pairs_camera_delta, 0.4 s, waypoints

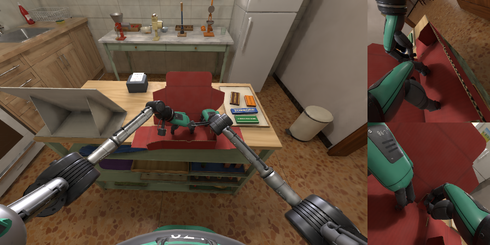R 105 11 711, -1 48 88, -6 -87 48, 0, tips 17 56 118, 23 59 124, 5 41 119, -10 43 56, -22 42 51. L -7 47 717, -1 54 84, -99 10 -7, 80, tips 15 1 125, 24 -95 125, 7 -94 125, -10 -41 66, -22 -39 60. Base. Head 2 45. Camera 1395, 0 -68 -73

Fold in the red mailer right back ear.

R: position x=+15 y=+7 z=-7 rotation rx=-3.8 ry=-1.4 rz=-2.2 thumb thumb_x=+3 thumb_y=+21 thumb_z=-15 index index_x=-2 index_y=-16 index_z=-6 middle middle_x=-1 middle_y=-6 middle_z=-4 ring ring_x=+0 ring_y=+0 ring_z=+0 little little_x=+1 little_y=+0 little_z=+1 | L: position x=-3 y=+12 z=+12 rotation rx=-0.5 ry=-0.3 rz=+0.4 grip=+2 thumb thumb_x=+1 thumb_y=+0 thumb_z=+0 index index_x=+1 index_y=-3 index_z=+0 middle middle_x=+0 middle_y=+0 middle_z=+0 ring ring_x=+0 ring_y=+0 ring_z=+0 little little_x=+0 little_y=+0 little_z=+0 | base forward=+0 left=+0 turn_left=+0.0 | head pan=-0.2 tilt=+0.0
